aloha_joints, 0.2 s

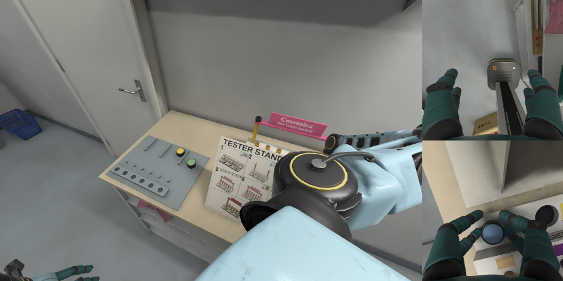R joints 78 131 -128 86 115 -57 -60, 15 -595 44, -1 25 -97, 100 0 -1, 25, tips 19 -23 130, 19 18 129, -19 28 131, -19 -27 131. L joints 49 46 -67 119 -118 95 -24, 383 149 119, 0 0 -100, 0 -100 0, 112, tips 19 66 131, 19 -66 131, -19 -66 131, -19 66 131. Torso joints 815. Base. Head -50 45. Camera 103 -64 668, 45 -55 -70, -77 -64 0
[0.853, 0.811, -1.171, 2.077, -2.058, 1.663, -0.426, 1.00, 0.019, 0.066, 0.131, 0.019, -0.066, 0.131, -0.019, -0.066, 0.131, -0.019, 0.066, 0.131, 1.363, 2.281, -2.233, 1.507, 2.004, -0.993, -1.046, 0.22, 0.019, -0.023, 0.130, 0.019, 0.018, 0.129, -0.019, 0.028, 0.131, -0.019, -0.027, 0.131, 0.815, 0.000, 0.000, 0.000, -0.880, 0.778]

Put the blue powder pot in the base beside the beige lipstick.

[0.854, 0.810, -1.171, 2.077, -2.058, 1.664, -0.426, 1.00, 0.019, 0.066, 0.131, 0.019, -0.066, 0.131, -0.019, -0.066, 0.131, -0.019, 0.066, 0.131, 1.363, 2.280, -2.233, 1.506, 2.004, -0.994, -1.046, 0.30, 0.019, -0.029, 0.131, 0.019, 0.026, 0.131, -0.019, 0.027, 0.131, -0.019, -0.026, 0.131, 0.815, 0.000, 0.000, 0.000, -0.880, 0.778]
